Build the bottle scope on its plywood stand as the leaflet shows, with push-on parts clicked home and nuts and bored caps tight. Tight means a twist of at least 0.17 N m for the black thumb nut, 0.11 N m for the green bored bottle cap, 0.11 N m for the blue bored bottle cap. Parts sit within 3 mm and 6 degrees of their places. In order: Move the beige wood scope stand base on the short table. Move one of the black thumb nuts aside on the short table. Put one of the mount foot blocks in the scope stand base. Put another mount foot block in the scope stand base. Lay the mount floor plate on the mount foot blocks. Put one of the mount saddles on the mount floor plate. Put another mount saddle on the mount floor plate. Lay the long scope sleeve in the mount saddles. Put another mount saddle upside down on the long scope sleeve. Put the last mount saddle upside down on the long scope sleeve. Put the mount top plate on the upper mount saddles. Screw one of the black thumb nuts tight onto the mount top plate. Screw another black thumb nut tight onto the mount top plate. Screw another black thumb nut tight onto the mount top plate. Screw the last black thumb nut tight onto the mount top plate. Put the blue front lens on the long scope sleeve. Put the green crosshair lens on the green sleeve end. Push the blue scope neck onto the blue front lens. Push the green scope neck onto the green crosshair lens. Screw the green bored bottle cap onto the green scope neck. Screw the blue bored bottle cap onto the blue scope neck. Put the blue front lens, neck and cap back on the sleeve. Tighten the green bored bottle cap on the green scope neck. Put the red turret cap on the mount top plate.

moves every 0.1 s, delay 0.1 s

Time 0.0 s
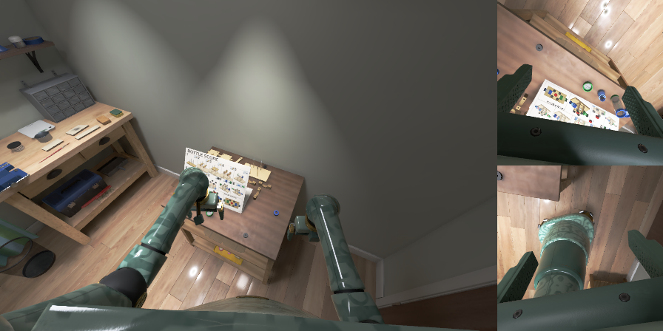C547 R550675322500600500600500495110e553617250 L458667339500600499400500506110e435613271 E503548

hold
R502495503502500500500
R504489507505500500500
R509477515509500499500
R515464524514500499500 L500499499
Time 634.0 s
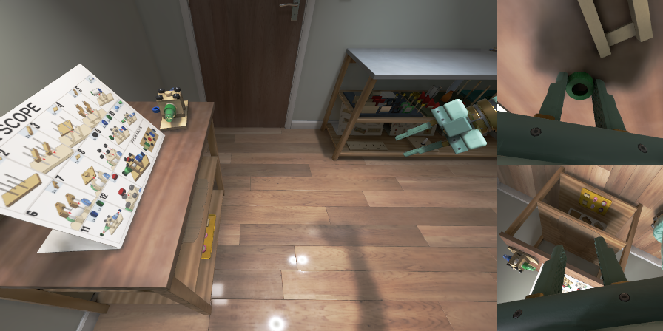C547 R598586349440577522535550421036e624557266 L344617339507599508422501563030e368541271 E503548

L500490500501500500497
L500481500500500500497
L500475499500500500497
L500479499500500500497
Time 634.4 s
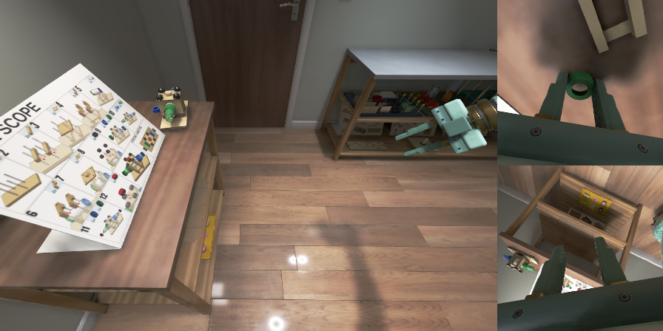C547 R598586349440577522535550421036e625557266 L344613339506599508422500563030e367539269 E503548

L500486500500500500497
L500493500500500500497
L500497499500500500497
L500499500500500500497
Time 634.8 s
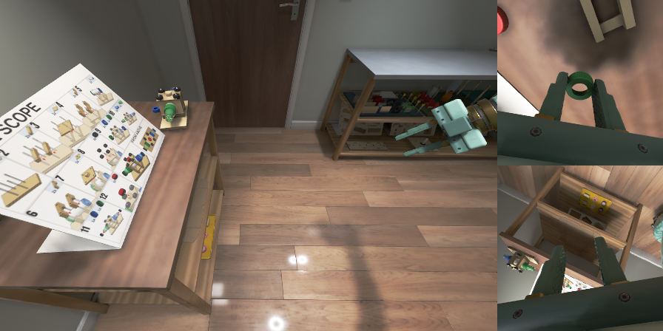C547 R598586349440577522535550420036e625557266 L344606339506599508422500563030e366538268 E503548

L500500500500500500497
R499500500 L500498500500500500497
R493500501502497498500 L500491499500500500497
R486501502504493496500 L501480500500500501497
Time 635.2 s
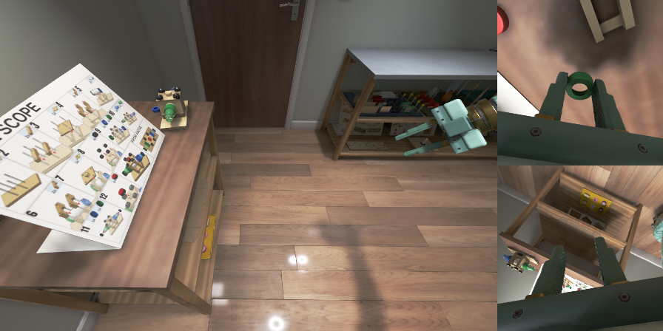C547 R598586349440577522535550421036e625557266 L344606339506599508422500563030e366538268 E503548

R473503504507486493500 L501464500501500502500
R461505507510480489500 L501450500501500503500
R452506509512477487500 L501441501501500503500
R449507510513475486510 L501438501501499503497
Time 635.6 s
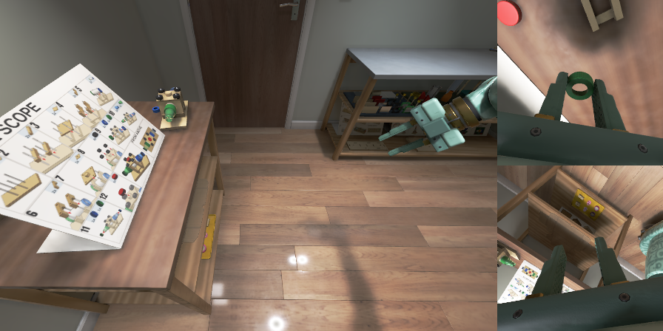C547 R587588351444581518555552435036e621559270 L345591339504599510422497563030e365534265 E503548

R450507508513474486500e487504514 L502436501501499503497e504478503
R452506506513473487530e477507523 L502436501501500504497e507474506
R456505505511472487500e471510524 L502435500501500504497
R459505503510472488531 L504437501501499504497
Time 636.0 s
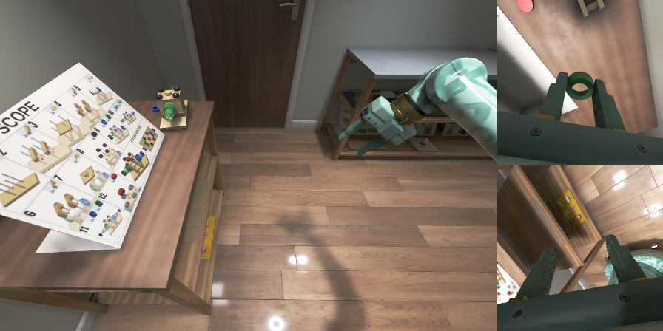C547 R562591355456589515586546479076e609562283 L345560340498599513422490562030e368522266 E503548

R461506499509472488500 L512439504501499504497
R462506496509471488500 L522444508502500506497
R464505491508471488500 L536459513503499510497
R464504485506471489500 L548476518505498513497
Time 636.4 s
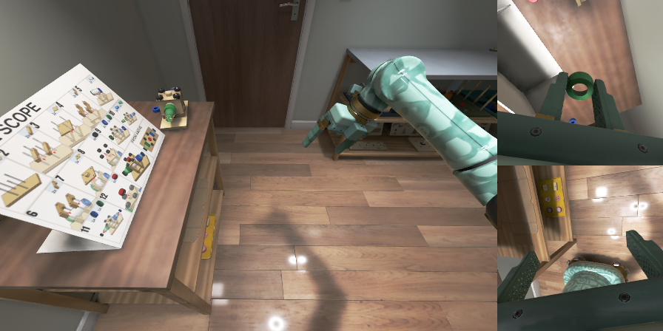C547 R548594355467594511593531519106e601564289 L350538342491598515422484561030e373513270 E503548

R465505481505470489500 L554488520506498513497
R466505479504470489500 L557495520505499512497e512486508
R464505475503470490500 L558499520505499512497
R462505472502469491500 L558499521505499512497
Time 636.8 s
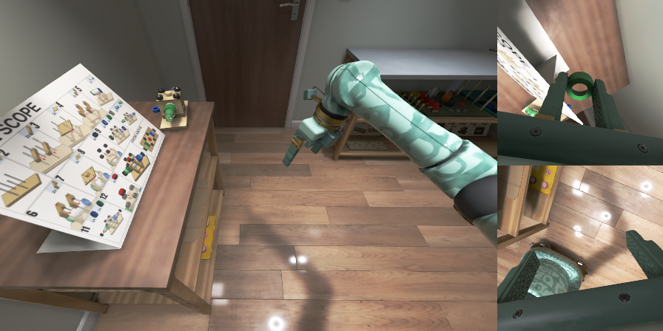C547 R532596348479598507578513561106e592564294 L373531351472593522426464557030e377508272 E503548

R460506469500469491500e472502511 L557502520505499512497
R459506467500469491500 L555507519506499512497
R461505468500471492500 L547520514506499511497
R465504470500474493500 L538533508505499510497
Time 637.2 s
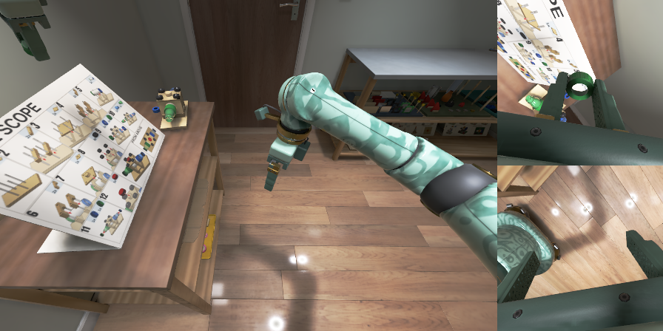C547 R515599334491600501542503591106e580564299 L397533359454584528433446552030e388501281 E503548

R475503478499481495500 L527543504504499509497
R485502487499489497500 L519544501503500507497
R493501494500495498500 L514535499502500505500
L509522499502500503500
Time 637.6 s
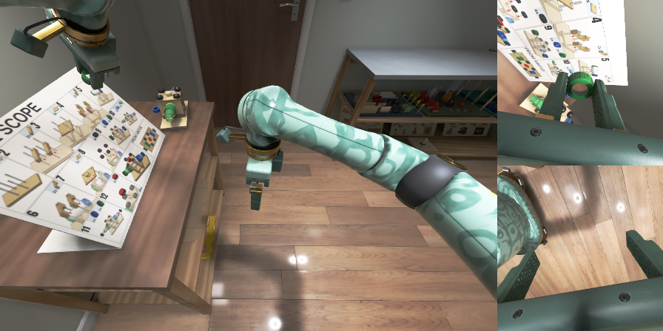C547 R503601325499600499513501599106e570563302 L411550362442575533441434547030e395503289 E503548

L504510499
L501503499500500500500
hold
hold
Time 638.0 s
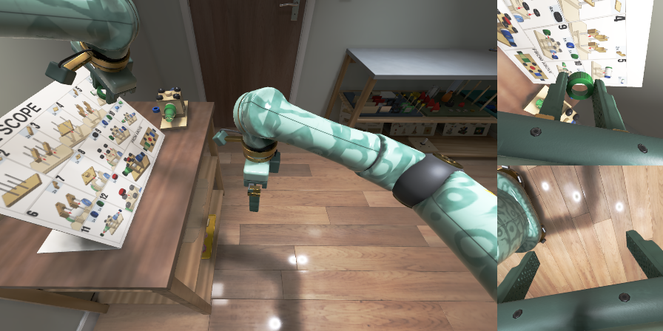C547 R503601325500600500512500599106e570562302 L413556362440572534443431546030e396505291 E503548

hold
hold
L501499499
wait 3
R500497499 L500497499
